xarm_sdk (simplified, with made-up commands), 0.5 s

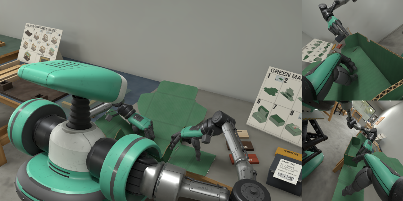R 426 -186 886, -1 15 -99, -5 99 15, 96, tips 15 -9 124, 24 103 125, 6 103 125, -10 40 66, -22 39 60. L 466 32 821, 6 -21 -98, -3 98 -21, 10, tips 15 -34 124, 24 -60 125, 7 -59 125, -10 -40 66, -21 -39 59. Base. Camera -417 -610 1629, 72 50 -48, 56 -83 -2
right.set_servo_cartesian([425.9, -185.8, 886.3, 171.5, 0.0, -177.3])
right.set_gripper_position(850)
right.move_thumb(15.0, -9.4, 123.7)
right.move_index(23.6, 102.9, 125.2)
right.move_middle(6.1, 103.3, 125.1)
right.move_ring(-9.6, 40.2, 65.8)
right.move_little(-21.7, 39.1, 59.6)
left.set_servo_cartesian([465.9, 31.7, 820.9, -167.9, 3.1, -177.4])
left.set_gripper_position(90)
left.move_thumb(15.0, -34.4, 124.4)
left.move_index(23.5, -59.5, 125.1)
left.move_middle(6.7, -59.5, 125.0)
left.move_ring(-9.6, -39.9, 65.7)
left.move_little(-21.2, -39.3, 59.4)
base.move(0.0, 0.0, 0.0)

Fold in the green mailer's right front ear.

right.set_servo_cartesian([434.5, -171.9, 923.6, 170.9, -34.2, -196.0])
right.set_gripper_position(662)
right.move_thumb(15.2, 4.1, 124.7)
right.move_index(23.5, 89.8, 125.5)
right.move_middle(6.1, 89.4, 125.2)
right.move_ring(-9.6, 40.2, 65.5)
right.move_little(-21.5, 39.1, 59.7)
left.set_servo_cartesian([466.2, 32.5, 813.4, -168.0, 2.8, -177.5])
left.set_gripper_position(188)
left.move_thumb(14.1, -22.7, 126.4)
left.move_index(23.5, -59.6, 125.1)
left.move_ring(-9.6, -39.9, 65.8)
left.move_little(-21.0, -39.3, 59.5)
base.move(-0.1, 0.1, 0.0)
